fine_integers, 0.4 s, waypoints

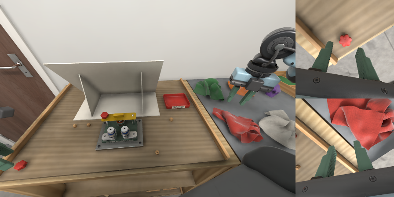R 380 -466 1003, 0 0 -100, -71 -70 0, 34. L 459 336 941, 0 0 -100, -91 -42 0, 44. Base. Camera 203 -28 1289, 71 -25 -66, -33 -94 0
38019,-46617,100280,-28934,12155,-11,3407,45856,33636,94065,-26476,16880,-16,4384,0,0,0

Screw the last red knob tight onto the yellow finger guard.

38029,-46607,100279,-28932,12156,-10,3407,45647,33622,88954,-26481,16880,-19,4384,4,17,-1
